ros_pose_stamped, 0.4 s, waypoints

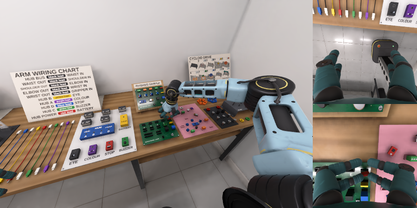R 536 -260 830, 17 -1 -99, -7 -100 -1, 9, tips 19 -13 109, 19 12 109, -19 14 112, -19 -10 108. L 333 359 991, 0 0 -100, 0 -100 0, 112, tips 19 66 131, 19 -66 131, -19 -66 131, -19 66 131. Base. Camera 131 -30 1303, 72 -27 -63, -35 -94 0
right_pose: {position: {x: 0.5355, y: -0.2601, z: 0.8296}, orientation: {x: 0.996, y: -0.036, z: 0.085, w: 0.000}}
right_gripper: {position: 0.0088}
right_thumb: {thumb_x: 0.0186, thumb_y: -0.0126, thumb_z: 0.1091}
right_index: {index_x: 0.0186, index_y: 0.0125, index_z: 0.1092}
right_middle: {middle_x: -0.0186, middle_y: 0.0139, middle_z: 0.1116}
right_ring: {ring_x: -0.0186, ring_y: -0.0104, ring_z: 0.1085}
left_pose: {position: {x: 0.3326, y: 0.3589, z: 0.9913}, orientation: {x: -1.000, y: 0.000, z: 0.001, w: 0.000}}
left_gripper: {position: 0.1117}
left_thumb: {thumb_x: 0.0186, thumb_y: 0.0661, thumb_z: 0.1310}
left_index: {index_x: 0.0186, index_y: -0.0661, index_z: 0.1310}
left_middle: {middle_x: -0.0186, middle_y: -0.0661, middle_z: 0.1310}
left_ring: {ring_x: -0.0186, ring_y: 0.0661, ring_z: 0.1310}
base: {forward: 0.0000, left: 0.0000, turn_left: 0.000}

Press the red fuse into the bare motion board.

right_pose: {position: {x: 0.5363, y: -0.2581, z: 0.8254}, orientation: {x: 0.995, y: -0.037, z: 0.088, w: 0.001}}
right_gripper: {position: 0.0298}
right_thumb: {thumb_x: 0.0186, thumb_y: -0.0229, thumb_z: 0.1090}
right_index: {index_x: 0.0186, index_y: 0.0232, index_z: 0.1091}
right_middle: {middle_x: -0.0186, middle_y: 0.0163, middle_z: 0.1019}
right_ring: {ring_x: -0.0186, ring_y: -0.0259, ring_z: 0.1103}
left_pose: {position: {x: 0.3336, y: 0.3592, z: 0.9908}, orientation: {x: -1.000, y: 0.000, z: 0.000, w: 0.000}}
